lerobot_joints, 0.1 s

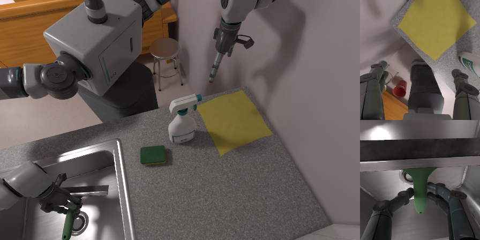R joints 77 137 -83 127 -96 53 144, 290 -609 861, 24 -26 -93, 83 55 6, 22, tips 0 -19 145, 12 20 147, -12 20 147. L joints 139 27 -106 80 -60 97 -40, 561 77 1116, 0 0 -100, 0 -100 0, 126, tips 0 75 145, 12 -74 147, -12 -74 147. Torso joints 164. Camera 663 -423 1602, -23 41 -88, 88 47 -1
{"right_j1.pos": 76.6, "right_j2.pos": 137.3, "right_j3.pos": -82.6, "right_j4.pos": 126.7, "right_j5.pos": -96.0, "right_j6.pos": 53.1, "right_j7.pos": 144.0, "right_grip.pos": 18, "right_thumb_x.pos": 0.0, "right_thumb_y.pos": -19.0, "right_thumb_z.pos": 145.1, "right_index_x.pos": 11.5, "right_index_y.pos": 20.1, "right_index_z.pos": 146.5, "right_middle_x.pos": -11.5, "right_middle_y.pos": 20.4, "right_middle_z.pos": 146.6, "left_j1.pos": 138.5, "left_j2.pos": 27.0, "left_j3.pos": -105.6, "left_j4.pos": 79.7, "left_j5.pos": -59.9, "left_j6.pos": 97.0, "left_j7.pos": -39.7, "left_grip.pos": 100, "left_thumb_x.pos": 0.0, "left_thumb_y.pos": 75.1, "left_thumb_z.pos": 145.4, "left_index_x.pos": 11.5, "left_index_y.pos": -74.0, "left_index_z.pos": 146.6, "left_middle_x.pos": -11.5, "left_middle_y.pos": -74.0, "left_middle_z.pos": 146.6, "t1.pos": 163.9}

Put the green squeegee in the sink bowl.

{"right_j1.pos": 75.6, "right_j2.pos": 132.4, "right_j3.pos": -89.4, "right_j4.pos": 125.2, "right_j5.pos": -103.9, "right_j6.pos": 47.6, "right_j7.pos": 149.8, "right_grip.pos": 6, "right_thumb_x.pos": 0.0, "right_thumb_y.pos": 6.5, "right_thumb_z.pos": 132.8, "right_index_x.pos": 11.5, "right_index_y.pos": -0.8, "right_index_z.pos": 137.8, "right_middle_x.pos": -11.5, "right_middle_y.pos": -1.7, "right_middle_z.pos": 137.8, "left_j1.pos": 138.5, "left_j2.pos": 27.0, "left_j3.pos": -105.6, "left_j4.pos": 79.8, "left_j5.pos": -59.9, "left_j6.pos": 96.9, "left_j7.pos": -39.7, "left_grip.pos": 100, "left_thumb_x.pos": 0.0, "left_thumb_y.pos": 75.1, "left_thumb_z.pos": 145.4, "left_index_x.pos": 11.5, "left_index_y.pos": -74.0, "left_index_z.pos": 146.6, "left_middle_x.pos": -11.5, "left_middle_y.pos": -74.0, "left_middle_z.pos": 146.6, "t1.pos": 164.5}
